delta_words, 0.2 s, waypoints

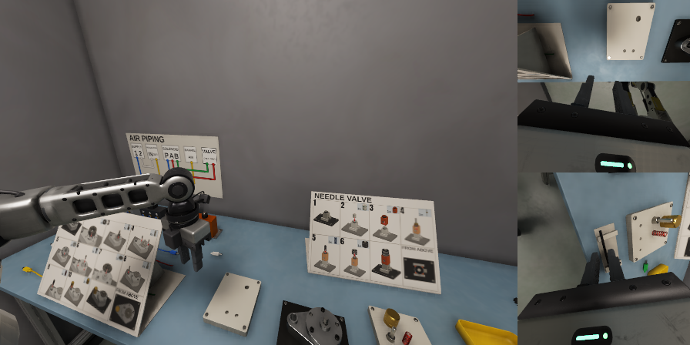R 304 511 104, 13 87 48, 22 -50 84, 17. L -168 351 334, 0 100 0, 87 0 -49, 35. Base. Camera 563, 0 33 94, 100 0 0

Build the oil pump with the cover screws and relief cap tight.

R down 3 away 2 tipaway 0 open 3 L right 0 close 1 B500500500
